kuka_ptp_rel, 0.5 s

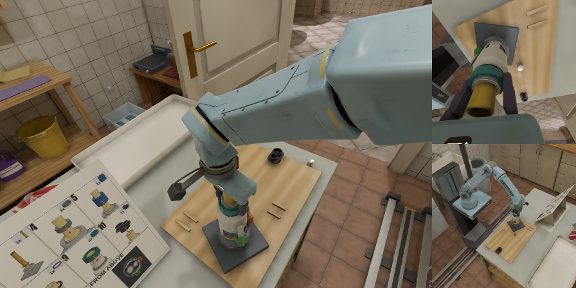R joints -28 40 -28 91 4 65 71, 605 95 189, 0 0 -100, 99 -11 0, 53. Torso joints 555. Camera 411 306 603, 50 -54 -68, -79 -61 -9

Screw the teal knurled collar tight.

PTP_REL {A1 -0.06, A2 -0.31, A3 0.00, A4 0.07, A5 -0.25, A6 0.21, A7 -0.18}
GRIP(43.9)
